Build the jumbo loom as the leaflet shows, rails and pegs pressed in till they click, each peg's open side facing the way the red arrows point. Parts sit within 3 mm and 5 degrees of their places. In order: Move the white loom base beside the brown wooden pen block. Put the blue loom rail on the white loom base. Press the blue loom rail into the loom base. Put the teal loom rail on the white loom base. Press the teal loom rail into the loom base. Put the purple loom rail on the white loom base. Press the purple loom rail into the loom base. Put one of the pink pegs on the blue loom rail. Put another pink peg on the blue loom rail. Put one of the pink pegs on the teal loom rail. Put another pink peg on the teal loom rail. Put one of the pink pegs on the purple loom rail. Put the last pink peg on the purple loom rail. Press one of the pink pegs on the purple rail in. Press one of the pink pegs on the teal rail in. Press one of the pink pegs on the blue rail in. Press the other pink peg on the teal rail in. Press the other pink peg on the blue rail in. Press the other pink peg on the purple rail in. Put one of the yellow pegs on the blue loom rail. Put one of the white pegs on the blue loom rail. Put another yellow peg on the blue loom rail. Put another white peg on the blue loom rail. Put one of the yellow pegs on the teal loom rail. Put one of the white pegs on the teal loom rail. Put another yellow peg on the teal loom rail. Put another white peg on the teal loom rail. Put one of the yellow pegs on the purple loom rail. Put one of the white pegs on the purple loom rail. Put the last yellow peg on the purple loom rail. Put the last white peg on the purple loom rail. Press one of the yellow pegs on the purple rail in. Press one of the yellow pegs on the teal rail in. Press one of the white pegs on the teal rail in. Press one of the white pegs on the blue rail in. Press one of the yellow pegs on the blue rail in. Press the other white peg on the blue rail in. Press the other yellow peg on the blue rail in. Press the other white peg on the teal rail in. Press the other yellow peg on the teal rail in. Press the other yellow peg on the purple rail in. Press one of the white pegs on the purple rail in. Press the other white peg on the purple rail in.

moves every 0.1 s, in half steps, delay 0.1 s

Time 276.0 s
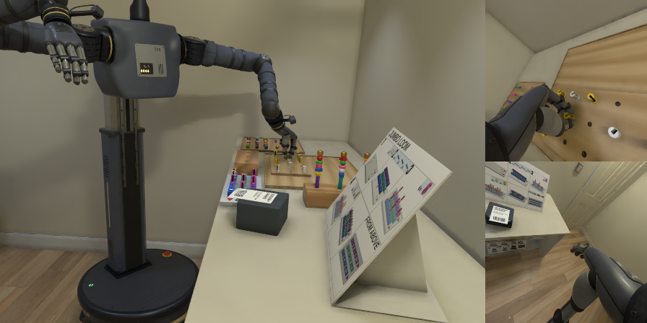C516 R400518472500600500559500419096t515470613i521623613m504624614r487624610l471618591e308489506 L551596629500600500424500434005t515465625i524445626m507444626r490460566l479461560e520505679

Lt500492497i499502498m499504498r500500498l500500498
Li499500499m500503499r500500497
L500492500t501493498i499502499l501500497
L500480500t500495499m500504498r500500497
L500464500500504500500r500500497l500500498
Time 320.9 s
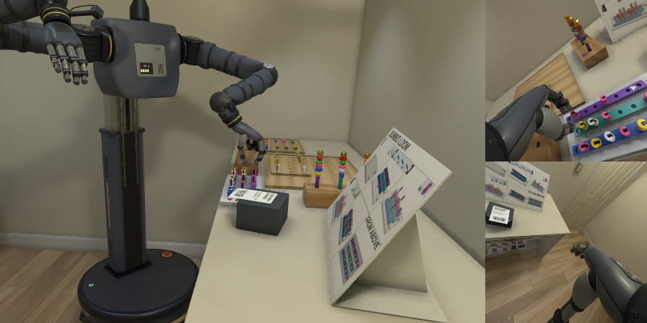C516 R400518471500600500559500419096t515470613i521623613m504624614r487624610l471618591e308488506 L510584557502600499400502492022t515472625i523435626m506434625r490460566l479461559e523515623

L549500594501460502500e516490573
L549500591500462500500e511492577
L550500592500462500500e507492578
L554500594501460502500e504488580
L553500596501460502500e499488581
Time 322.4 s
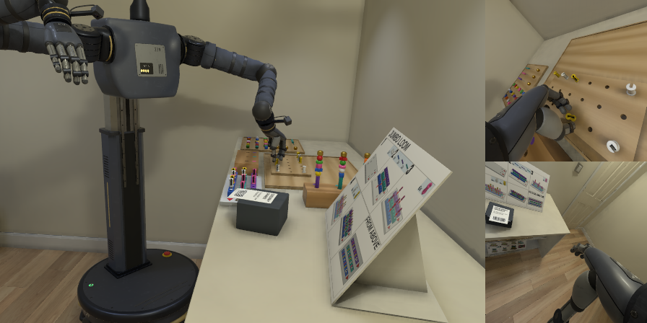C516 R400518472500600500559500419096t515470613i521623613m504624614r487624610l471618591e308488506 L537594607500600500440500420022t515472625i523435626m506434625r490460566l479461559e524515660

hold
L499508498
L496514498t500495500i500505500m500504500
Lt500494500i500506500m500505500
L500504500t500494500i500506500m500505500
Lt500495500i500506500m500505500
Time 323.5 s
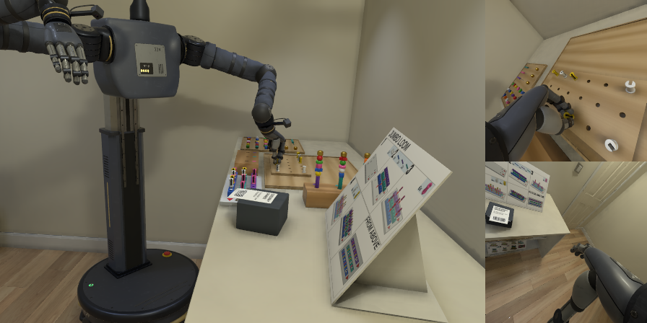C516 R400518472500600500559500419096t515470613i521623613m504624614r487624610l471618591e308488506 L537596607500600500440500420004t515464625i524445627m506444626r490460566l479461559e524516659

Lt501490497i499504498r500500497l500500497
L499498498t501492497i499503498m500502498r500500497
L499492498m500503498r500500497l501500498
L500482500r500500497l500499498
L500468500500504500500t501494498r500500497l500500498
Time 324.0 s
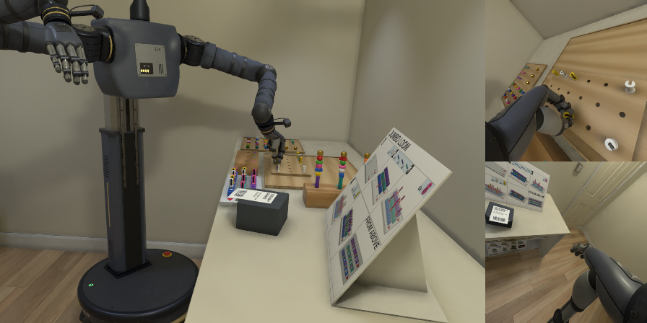C516 R400518472500600500559500419096t515470613i521623613m504624614r487624610l471618591e308488506 L537596607500600500440500420003t515462624i524445626m507443625r490460563l479460556e524516659

L499454498500508500500i499504499l500500498
L497440492500510500500t501493498r500499498l500499498
L492436483500512500500i499505499e506472501
L480454460502514499500r500499498e508486471
L467478434502514499500m499504498l500500499e509502440
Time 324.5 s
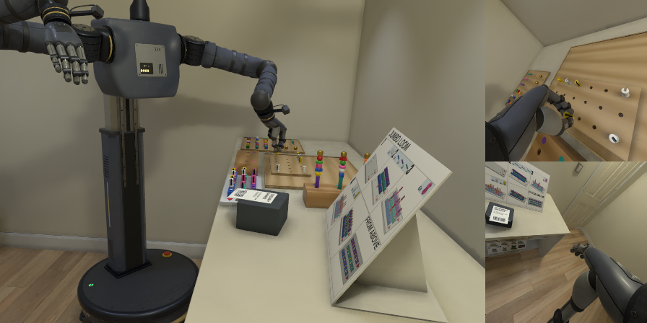C516 R400518472500600500559500419096t515470613i521623613m504624614r487624610l471618591e308488506 L536583605500600499434500425003t515462624i524445626m507443625r490459559l478459553e525510661

L460492415500514500500t501492498r499499498
L458498409500516500500l500499499
L456502406502516499500t501491497l500499499
L454500404502516499500i499505498r500499499e490512402
L453500402500516500500m500504498e486504403
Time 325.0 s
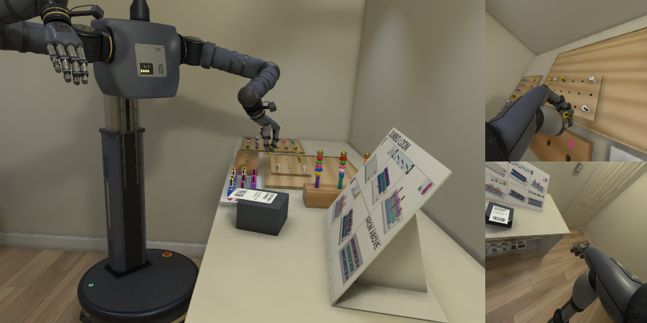C516 R400518471500600500559500419096t515470613i521623613m504624614r487624610l471618591e308489506 L526580583501600500424501435002t515462624i524446626m506443625r490458557l478458552e526513641

L453500402500518500500e483488402
L455500401500518500500e475488398
L456500400500516500500e467496404
L455502401500516500500e460506412
L456502403499516498500e454504414
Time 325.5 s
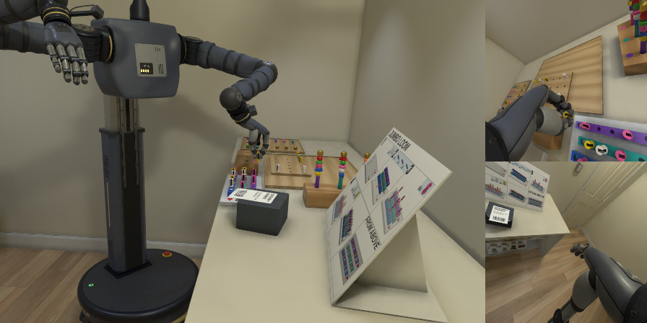C516 R400518471500600500559500419096t515470613i521623613m504624614r487624610l471618591e308488506 L514580556501600501415502447001t515461624i524447625m506443625r490457556l478458551e520513614

L460504408499516498500e453502422
L463506415500516500500e453502432
L471520436498514501500
L481536462497512500500
L491542484499510498500
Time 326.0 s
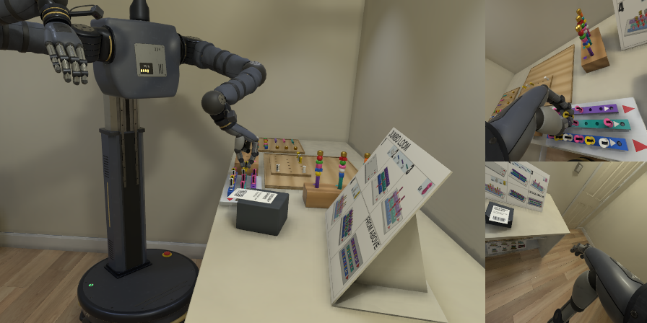C516 R400518471500600500559500419096t515470613i521623613m504624614r487624610l471618591e308488506 L504582533501600501408502460001t515461624i524447625m506443625r490457556l478458551e508514594

L498536497500508500500
L500520500
hold
hold
hold
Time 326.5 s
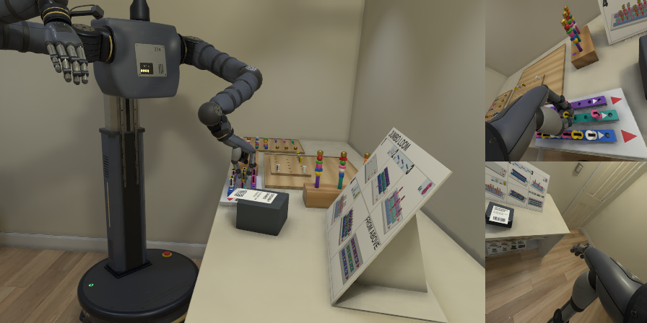C516 R400518472500600500559500419096t515470613i521623613m504624614r487624610l471618591e308488506 L503590531502600501406502465001t515461624i524447625m506443625r490457556l478458551e506518592

L500504500497488500500
L502508499497480500500
L500510497498484501500
L499508498500494500500
hold
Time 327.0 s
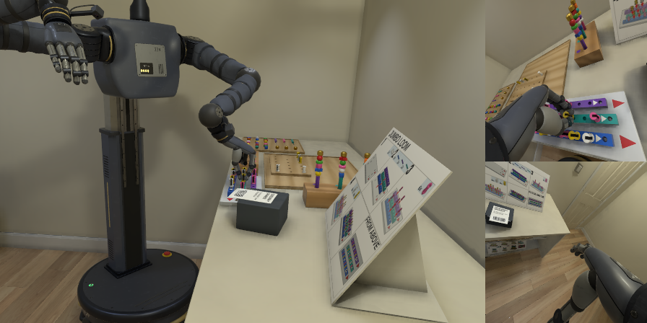C516 R400518472500600500559500419096t515470613i521623613m504624614r487624610l471618591e308488506 L503591530502600500410501456001t515461624i524447625m506443625r490457556l478458551e504520591

hold
hold
hold
hold
L500502500
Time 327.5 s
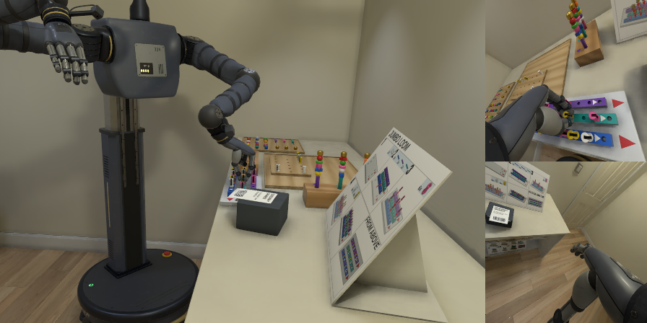C516 R400518472500600500559500419096t515470613i521623613m504624614r487624610l471618591e308488506 L503591530502600500410502456001t515461624i524447625m506443625r490457556l478458551e504520591

hold
hold
L500500500t501495499m500503499
Lt500498500i499501500m500501500
Lt500501500i500499500m500499500
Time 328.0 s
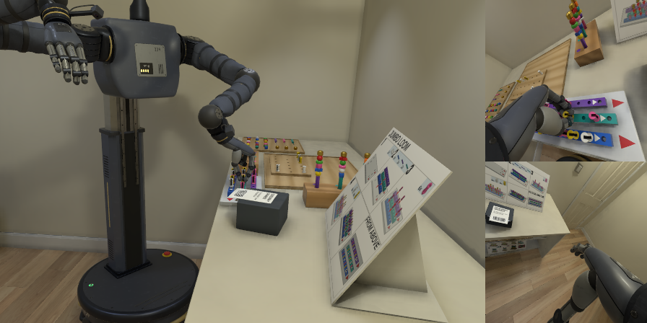C516 R400518472500600500559500419096t515470613i521623613m504624614r487624610l471618591e308488506 L503592530502600500410502456001t515461624i524447625m506443625r490457556l478458551e504520591

Lt500502500i500498500m500498500
L501500502t500503500i500497500m500497500
Lt500503500i500496500m500496500
hold
hold
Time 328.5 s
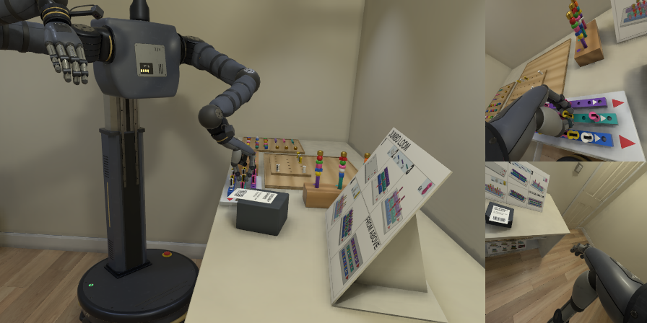C516 R400518472500600500559500419096t515470613i521623613m504624614r487624610l471618591e308488506 L503592530502600500410502456008t515465624i524443626m506439625r490457556l478458551e504520591

L500498500t500502500i500495500m500497500r500500501l500500501
L500496500t500503500r500501502l500502503
L500492500t500503500i500496500r500502506l500501503
L503488500t500503500m500501500r500501504l501502505
L504482502l500500503
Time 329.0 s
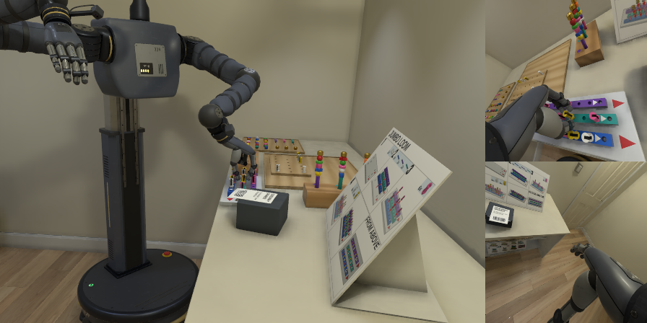C516 R400518472500600500559500419096t515470613i521623613m504624614r487624610l471618591e308488506 L503591530502600500410502456017t515468624i524437625m506435625r490459559l478459554e504520591

L509476506500494500500r500500502l500500502e510482503
L517472512500486500500t500503500i499497500m501498500l500500502
L533478527500482500500r500500502
L548490544501478502500m500498500r500500502l501500501
L565496559500474503500r500500502l501500501
